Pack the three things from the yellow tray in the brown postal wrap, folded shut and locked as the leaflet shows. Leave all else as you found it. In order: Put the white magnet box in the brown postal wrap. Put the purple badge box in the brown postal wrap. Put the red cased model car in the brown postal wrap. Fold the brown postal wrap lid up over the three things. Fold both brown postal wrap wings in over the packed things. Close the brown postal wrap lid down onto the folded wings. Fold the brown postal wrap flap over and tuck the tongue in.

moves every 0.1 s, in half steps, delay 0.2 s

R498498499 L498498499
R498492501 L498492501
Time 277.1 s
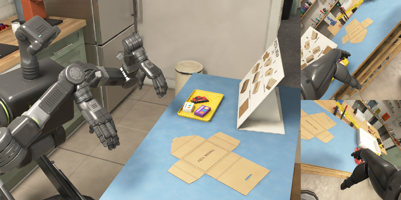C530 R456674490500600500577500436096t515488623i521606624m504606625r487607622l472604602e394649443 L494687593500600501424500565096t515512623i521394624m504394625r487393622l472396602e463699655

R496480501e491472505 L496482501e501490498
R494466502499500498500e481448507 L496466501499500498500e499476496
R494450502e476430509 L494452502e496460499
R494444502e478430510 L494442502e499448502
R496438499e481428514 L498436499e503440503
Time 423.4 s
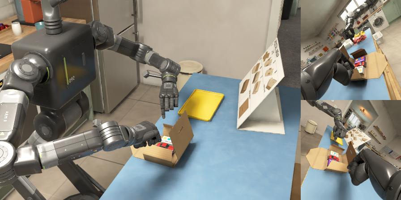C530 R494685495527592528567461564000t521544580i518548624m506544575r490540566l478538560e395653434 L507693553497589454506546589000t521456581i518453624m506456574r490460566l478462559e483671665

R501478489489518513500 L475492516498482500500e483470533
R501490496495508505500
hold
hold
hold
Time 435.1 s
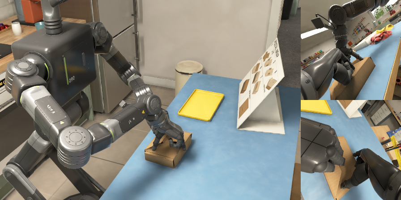C530 R511707516486599498598514514070t515490623i515606624m506544575r490540566l479539560e441656454 L502702528523574437475567570000t521456581i518457623m506456574r490460566l478462559e467694651

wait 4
Li499497501
hold
Li499496501
Li499496501
hold
Li498493502
Li498492502
hold
Li499494502
Li499494502
Li499493502
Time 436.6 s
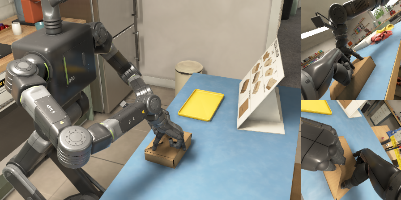C530 R511707516486599498598514514070t515490623i515606624m506544575r490540566l479539560e441656454 L503703528523574437475567570000t521457581i518454624m506456574r490460566l478462559e468693651

L503506497i499495501
hold
Ri501495502
Li499494502
Rt501504501
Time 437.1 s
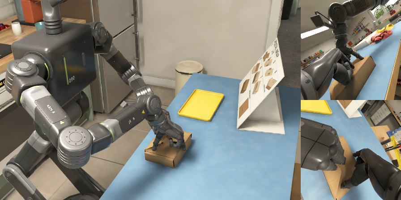C530 R511707516486599498598514514070t515490623i515606624m506544575r490540566l479539560e441656454 L503703528523574437475567570000t521456581i517452625m506456574r490460566l478462559e468693651

Li499495501
L500502498i499498500
Li499500500
Li499498500
Li500499500
Li500501500
Li500499500
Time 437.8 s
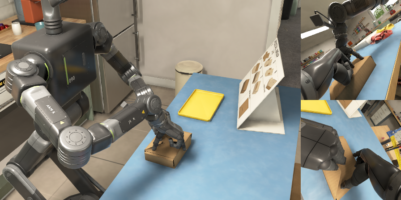C530 R511707516486599498598514514070t516490623i515605624m506544575r490540566l479539560e441656454 L503703528523574438475567570000t521456581i517450625m506456574r490460566l478462559e468694650

Li499500500
hold
Li500501500
Li500502499
Li500503499
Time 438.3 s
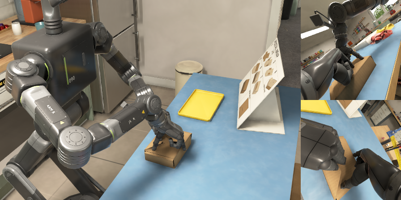C530 R511707516486599498598514514070t516490623i515605624m506544575r490540566l479539560e441656454 L503703528523574438475567570000t521456581i517449625m506456574r490460566l478462559e468694650

Rt500504501 Li500502499
hold
Ri501496501 Li500503499
Li500504499
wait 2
Li501505498
Ri501498501
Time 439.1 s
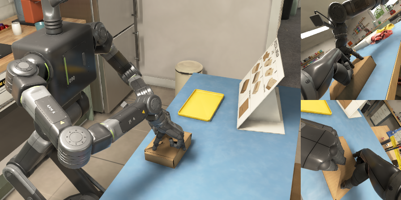C530 R512707516486599498598514514069t515490623i515604624m506544575r490540566l479539560e441656454 L503703528523574437475567570000t521456581i517450625m506456574r490460566l478462559e468694650

Li501505498
Li500503499
Ri501498501 Li500502499
Ri501498501
Li500503499
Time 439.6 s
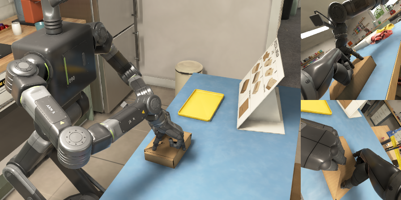C530 R511707516486599498598514514069t516490623i515605624m506544575r490540566l479539560e441656454 L503703528523574437475567570000t521456581i517451625m506456574r490460566l478462559e468694650

Li500501500
Ri500499500 L498498500i500502499
L498492500i501505498
L498488500i501506498
L498486500i501506498
R496504501 L495490503i501506497
L489496507i501503498
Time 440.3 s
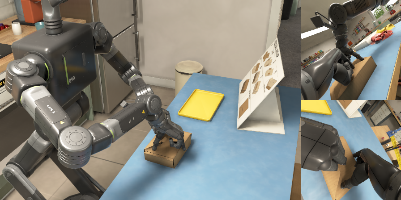C530 R511707516486599498598514514069t516490623i515605624m506544575r490540566l479539560e441656454 L503702528523575438475567570000t521456581i517453624m506456574r490460566l478462559e468693650

Rt499504500 L485502508i500501499
Ri501500500 L485502506
L486502503i499500500
Rt500502500 L486504503i500501500
Ri501500500 L486504503
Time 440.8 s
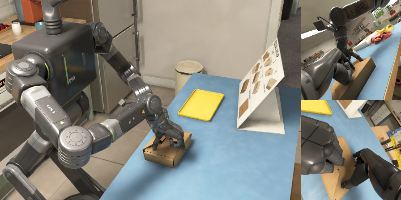C530 R511707516486599498598514514068t515491623i515605624m506544575r490540566l479539560e441656454 L501701529524575438475567570000t521456581i518456622m506456574r490460566l478462559e467694652

L487502505i501503499
Ri501501500 L489502505i501505498
L489504505
Li501505498
Ri501500500
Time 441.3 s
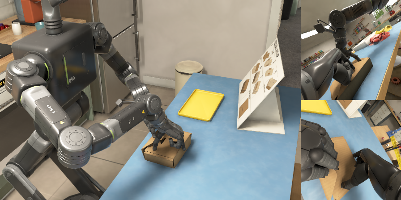C530 R511707516486599498598514514068t515492623i515605624m506544575r490540566l479539560e441656454 L498702531523575438475567570000t521456581i518456623m506456574r490460566l478462559e464694653

Li500503498
hold
Rt501501500i501499500
hold
hold
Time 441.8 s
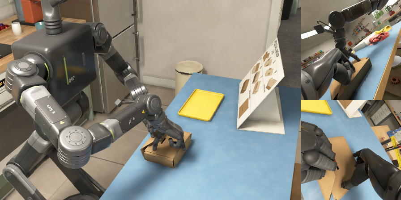C530 R511707516486599498598514514068t515492623i515606624m506544575r490540566l479539560e441656454 L497702531523575438475567570000t521456581i518459621m506456574r490460566l478462559e463694653

hold
hold
Li500502499
Li500503499
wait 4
Ri501501499 Li500502499
hold
Ri501501499 Li500501499
Ri501502499
hold
Li500501500
Ri500503499
Ri500503498
Li500501499
